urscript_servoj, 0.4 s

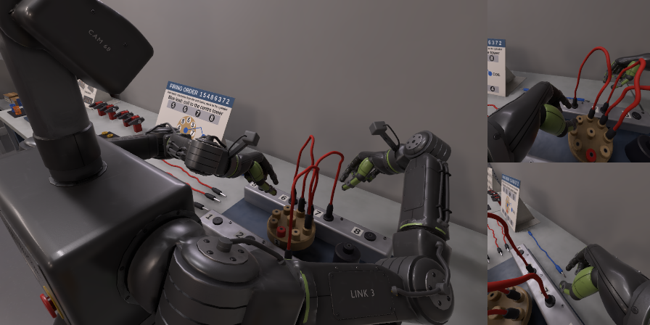R joints 62 33 -35 69 88 -82 4, 579 -165 163, -33 48 -81, 86 50 -5, 13, tips 15 28 124, 15 67 126, 7 43 73, -10 40 65, -22 40 58. L joints 72 16 -77 131 23 -110 131, 420 -43 185, 36 -50 -79, -88 -47 -10, 12, tips 15 -27 124, 15 -66 125, 7 -42 71, -10 -41 63, -21 -40 57. Torso joints 430. Base. Camera -80 -381 602, 65 57 -50, 65 -76 -2
servoj([1.0835, 0.5759, -0.6128, 1.2060, 1.5307, -1.4359, 0.0725]) # right
rq_move(221) # right
set_thumb([0.015, 0.028, 0.124]) # right
set_index([0.015, 0.067, 0.126]) # right
set_middle([0.007, 0.043, 0.073]) # right
set_ring([-0.010, 0.040, 0.065]) # right
set_little([-0.022, 0.040, 0.058]) # right
servoj([1.2576, 0.2771, -1.3427, 2.2825, 0.4020, -1.9235, 2.2803]) # left
rq_move(223) # left
set_thumb([0.015, -0.027, 0.124]) # left
set_index([0.015, -0.066, 0.125]) # left
set_middle([0.007, -0.042, 0.071]) # left
set_ring([-0.010, -0.041, 0.063]) # left
set_little([-0.021, -0.040, 0.057]) # left
set_torso([0.430])
set_base([0.000, 0.000, 0.0000])

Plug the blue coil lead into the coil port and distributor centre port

servoj([1.2334, 0.4768, -0.7867, 1.2114, 1.2505, -1.4269, 0.2901]) # right
rq_move(222) # right
set_thumb([0.016, 0.027, 0.123]) # right
set_index([0.014, 0.067, 0.125]) # right
set_middle([0.007, 0.043, 0.074]) # right
set_ring([-0.010, 0.040, 0.066]) # right
set_little([-0.021, 0.039, 0.059]) # right
servoj([1.3709, 0.5672, -1.2943, 2.2587, 0.6607, -1.7344, 1.9032]) # left
rq_move(224) # left
set_thumb([0.015, -0.028, 0.124]) # left
set_middle([0.007, -0.042, 0.073]) # left
set_ring([-0.010, -0.041, 0.066]) # left
set_little([-0.021, -0.039, 0.059]) # left
set_base([0.000, 0.000, 0.0001])
